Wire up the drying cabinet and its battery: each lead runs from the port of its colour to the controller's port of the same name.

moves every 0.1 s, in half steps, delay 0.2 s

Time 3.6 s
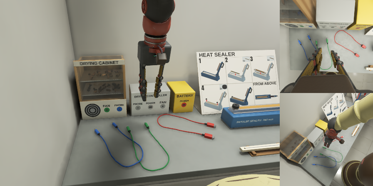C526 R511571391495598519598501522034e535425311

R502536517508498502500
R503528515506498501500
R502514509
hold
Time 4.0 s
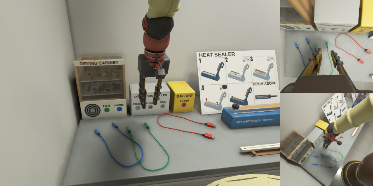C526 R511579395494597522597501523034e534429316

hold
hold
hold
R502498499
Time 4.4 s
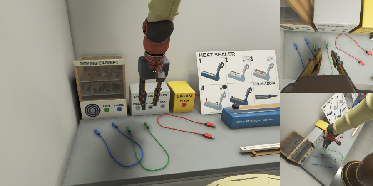C526 R511580395494597523597501523034e534430318

hold
R503496497
R503494497
hold
hold
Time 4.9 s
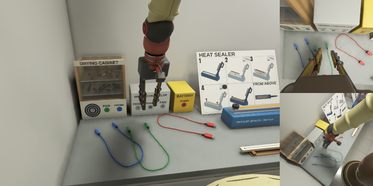C526 R511581395494597523597501523034e534430318

hold
R502508500498498500496
R503520503496498499500
R503534505494496499500
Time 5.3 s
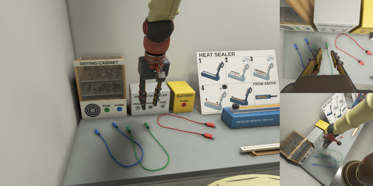C526 R511580395494597523597501523034e534430317

R503540507492496498500
R504544507493496496500
R504546507493494496500
R505546505492494498500
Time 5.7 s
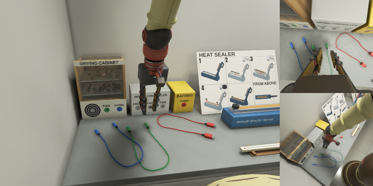C526 R511588397495598518597500526030e532435323

R504542507492496498500
R503534507494496499500
R501526502496496499500
R502514500498498500500
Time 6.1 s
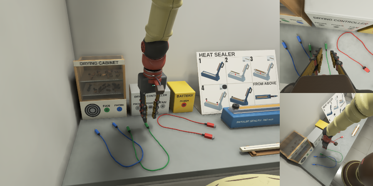C526 R511598399497599512596500529030e530442332

hold
R502496499
hold
hold
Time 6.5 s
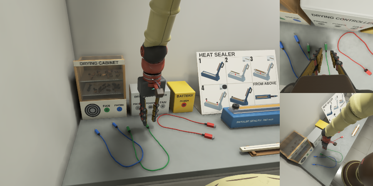C526 R511601399497599510595500531030e529445335

hold
R502498499500500500494
R502498499
R500500498
R500500500
R500502498
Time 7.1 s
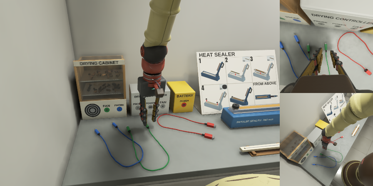C526 R511601399497599510595500531030e529445335

R502504499
R502504499
R502504500
R502506500
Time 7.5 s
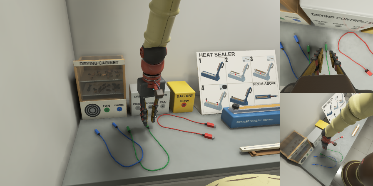C526 R511602399497599510595500531024e529446336

R500508498
R500506498
R500504498
R500504500
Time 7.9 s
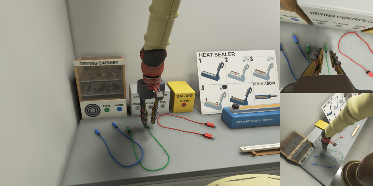C526 R511604399497599510595500530024e529447337

R500506500
R500506500
R502506499
R502504499
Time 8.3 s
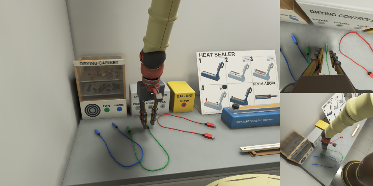C526 R511606400497599510595500531024e528448338

R502506499500500502500
R500506498
R500506498
R500504498
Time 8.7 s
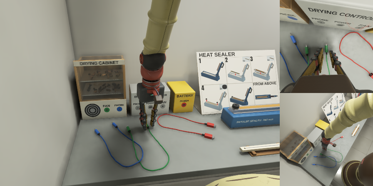C526 R510607400497599510595500531024e528450339

R500504498
R502502499
R502502499
R502502499
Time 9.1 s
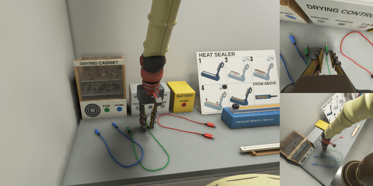C526 R510609400496599510595501530024e528451340

R500502498
R502496499
hold
hold
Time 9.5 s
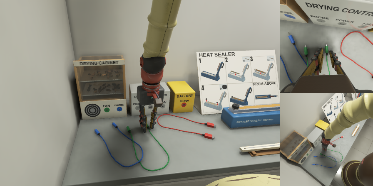C526 R510610400496599510595501531024e528451340

R500498498
hold
hold
R502496499500500500476
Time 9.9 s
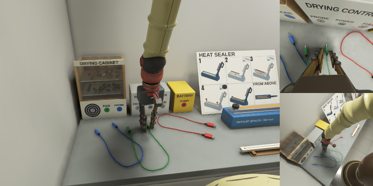C526 R510610400496599510595501531024e528451340

hold
hold
hold
hold
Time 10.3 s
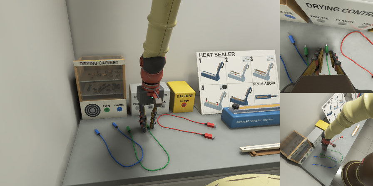C526 R510610400496599510595500531023e528451340

hold
hold
hold
hold
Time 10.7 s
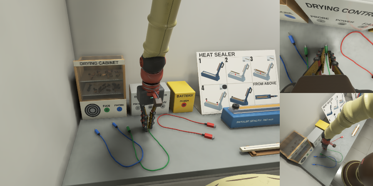C526 R510610400496599510595500531011e528451340

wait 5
R500498498
R500496498
R502488500
R504480501500502500500
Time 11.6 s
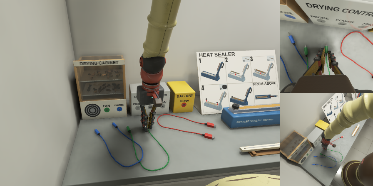C526 R510610400496599510595500530010e528451340

R506472501
R508468502500504500500
R511470505500504500500
R517474508500506500500
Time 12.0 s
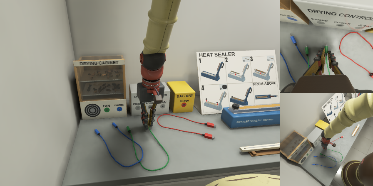C526 R511606400497599510596500530010e528450339

R526480510500508500500
R534484512500508500500
R542486514500508500500
R547486517500508500500
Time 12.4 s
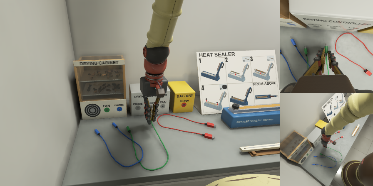C526 R514602402497599510597500525010e531447337

R547488519500508500500
R544490521500508498500
R538494523500508498500
R531496524502508499500
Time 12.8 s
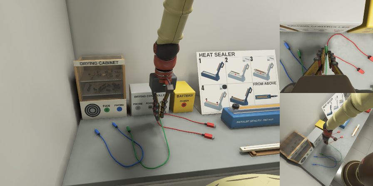C526 R523600406497599510598501520010e536446338

R524498522500506500500
R519496523500504500500
R515496522500504500500
R512496519
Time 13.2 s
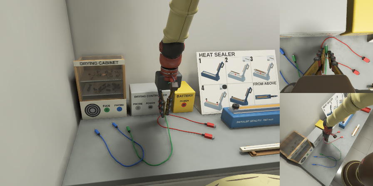C526 R529600411498599510599500515010e539447340

R505496512502502500500
R503496503
hold
hold
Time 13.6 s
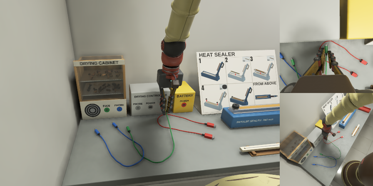C526 R530600415498599510599500513010e540449342

hold
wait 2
R500498500
R500498502
hold
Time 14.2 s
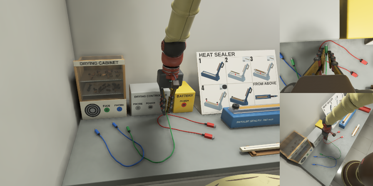C526 R530600415498599511599500513010e540449342

R500498502
R501498502
R501498502
R501496502
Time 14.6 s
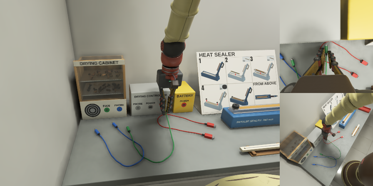C526 R530600415498599510599500513010e540449343

R501496504
R501496504
R501498504
hold
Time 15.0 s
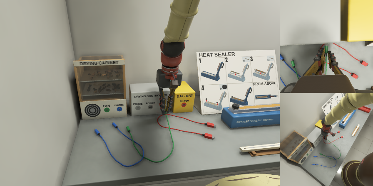C526 R530600416498599510599500513010e539450343

R499496504
R501496504
R501496504
R501498502
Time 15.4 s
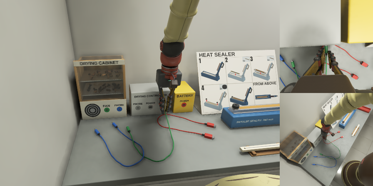C526 R530600418498599511599500513010e539450344

R501496504
R501496504
R501496506
hold
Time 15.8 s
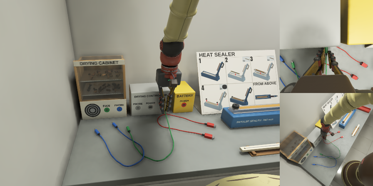C526 R530600418499599510599500513010e539451344

R502496499
hold
hold
hold
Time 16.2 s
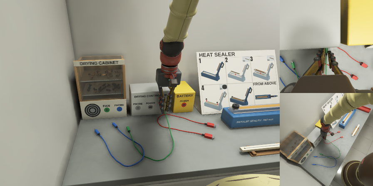C526 R530600419498599510599500513010e539451344

hold
hold
R500496498
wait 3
R500496500
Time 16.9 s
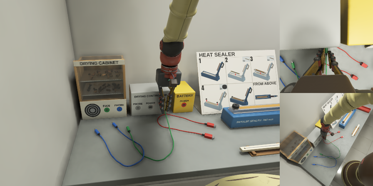C526 R530600419499599510599500513010e539451344

R500496502
hold
R501496504
R501496506
R501498506
R498498508
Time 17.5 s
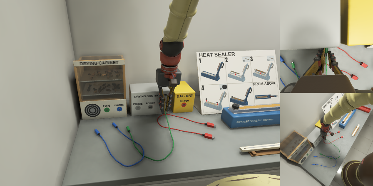C526 R530600419499599510599500513010e539451345

hold
R498496508
R500496508
hold
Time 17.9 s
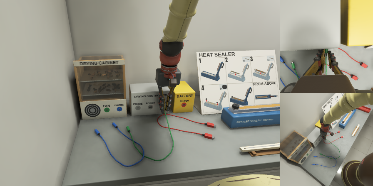C526 R530600419499599510599500513010e539451345

R500496508
R500496510
hold
hold
hold
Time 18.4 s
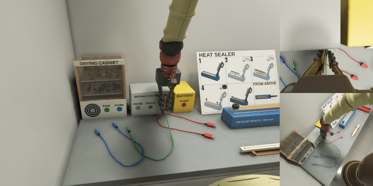C526 R530600419499600509599500513010e539452345

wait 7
R501496502
hold
R502496500
hold
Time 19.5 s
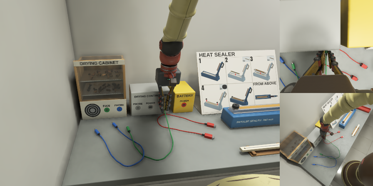C526 R529600420499599510599500513010e539452345

R502496499
hold
hold
hold
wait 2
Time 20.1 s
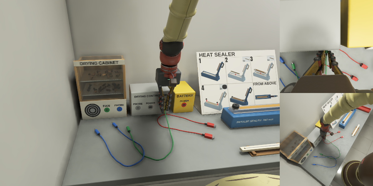C526 R529600420498599510599500513010e539451345

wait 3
R500496498
R501496496
hold
hold
R503496495
hold
R501496494
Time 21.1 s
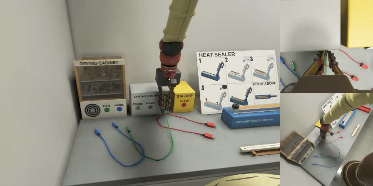C526 R529600420498599511599500513010e539451345

hold
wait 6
R500496498
hold
hold
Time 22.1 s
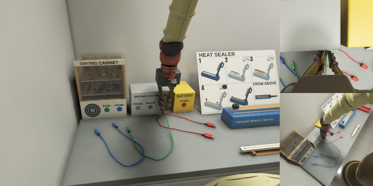C526 R529600420498599511599500513010e539451345

hold
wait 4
R500498498500500500514
hold
hold
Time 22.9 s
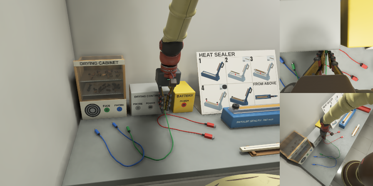C526 R529600420499599511599500513010e539451345

hold
R502496499
R502496499
hold
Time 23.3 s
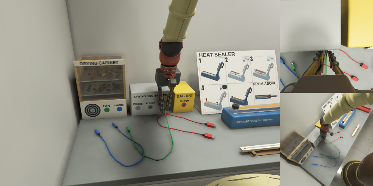C526 R529601420499599510599500513017e539451345

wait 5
R502496499
R503494497
hold
R502496499
hold
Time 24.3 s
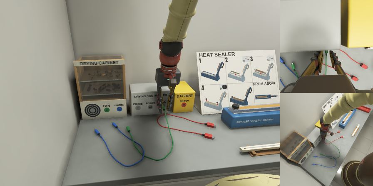C526 R529600420499599510599500513024e539451345

hold
R502488492
R504476484500498502500
R505466479
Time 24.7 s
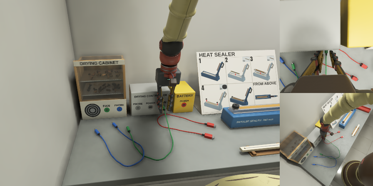C526 R529600420499599510599500513024e539451345

R504466476500496500500
R498474475502496500500
R492486471502496500500
R483496467500496500500
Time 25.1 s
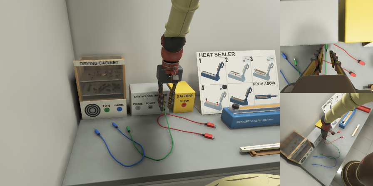C526 R530595417498599511599501514024e540447341

R471496466500494500500
R457496463502494500500
R446494460502494500500
R437494461501494502500
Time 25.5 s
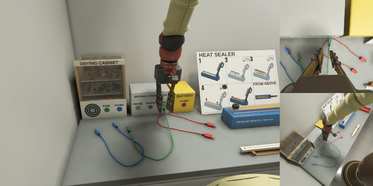C526 R526594411498599511598500518024e538444337

R433496464500492502500
R434500466501492502500
R437500469502494500500
R444504466502494500500
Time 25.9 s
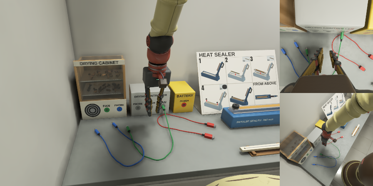C526 R514593403497599513598501522024e532441332

R444506466
R449514465501496502500
R454518471501496502500
R466522478501496502500
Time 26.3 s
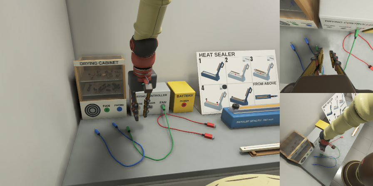C526 R501595397496599514597500526024e525441329

R478524487
R488526491500498502500
R493528494
R497520497
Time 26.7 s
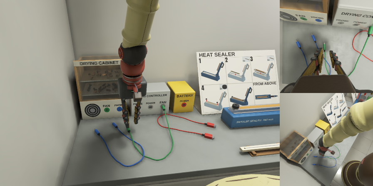C526 R493600392495599515596500528024e520444329

hold
hold
hold
R503496497500500500494
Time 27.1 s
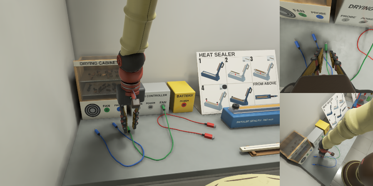C526 R492605392495599514596501529024e519447331

R502498499
R500498500
R499498504
R499498504
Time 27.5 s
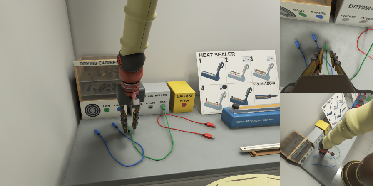C526 R492604391495599514596501529024e519447331

R501498506
R501498506502502500500
R498498508
R499500506
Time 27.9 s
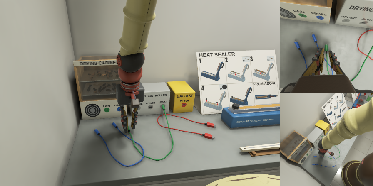C526 R492605392495599514596501529018e518447332

R499500506
R501500504
R501500502500502500500
R504502501
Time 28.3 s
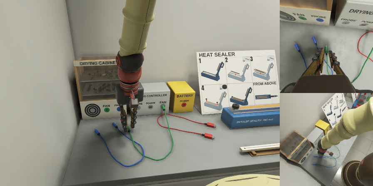C526 R491605394495599515596501528018e518448333

R502504500
R502506500
R502508500
R502508499
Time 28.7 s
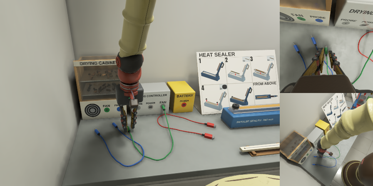C526 R491606395495599515596501527018e518449334

R502506499
R502502500
R502500499
R503498495
